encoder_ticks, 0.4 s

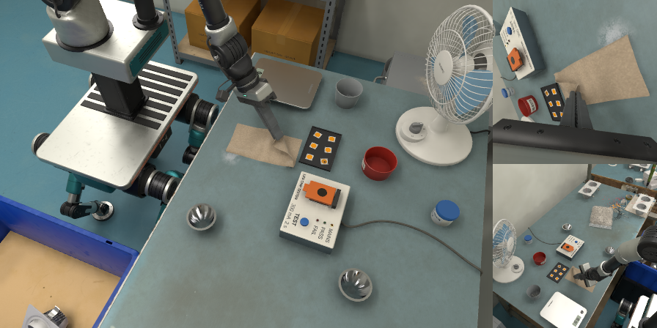R joints -94 46 -3 115 26 -16 95, 42 585 36, 13 55 -83, -45 -71 -54, 2. Torso joints 185. Camera 702 757 890, -52 -21 -83, -37 93 -1
981,2573,2019,3351,2346,1871,3124,2,185

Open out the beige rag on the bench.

1166,2534,2147,3339,2152,1947,3070,4,185
